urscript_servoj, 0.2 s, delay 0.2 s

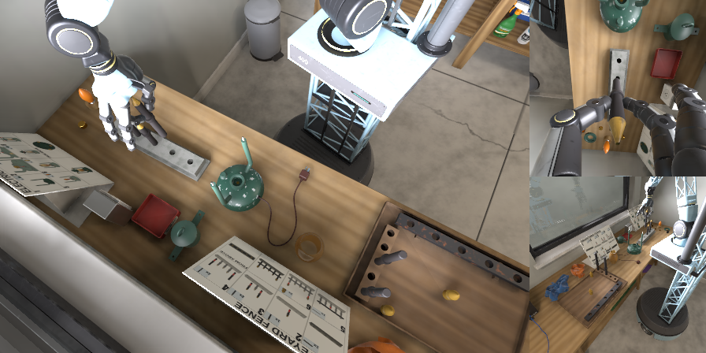R joints 21 24 -5 109 3 48 -43, 604 -261 324, -1 1 -100, 97 26 -1, 15, tips 0 -22 175, 30 98 175, 0 16 178, -30 95 176. Torso joints 605. Base. Camera 681 312 974, -22 -28 -93, -68 73 -6
servoj([0.3734, 0.4150, -0.0909, 1.9092, 0.0495, 0.8319, -0.7501])
rq_move(230)
set_thumb([0.000, -0.022, 0.175])
set_index([0.030, 0.098, 0.175])
set_middle([0.000, 0.016, 0.178])
set_ring([-0.030, 0.095, 0.176])
set_torso([0.605])
set_base([0.000, 0.000, 0.0000])

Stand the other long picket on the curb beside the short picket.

servoj([0.4186, 0.5445, -0.0870, 1.9073, 0.0877, 0.6831, -0.7886])
rq_move(255)
set_thumb([0.000, -0.004, 0.169])
set_index([0.030, 0.098, 0.176])
set_middle([0.000, -0.011, 0.164])
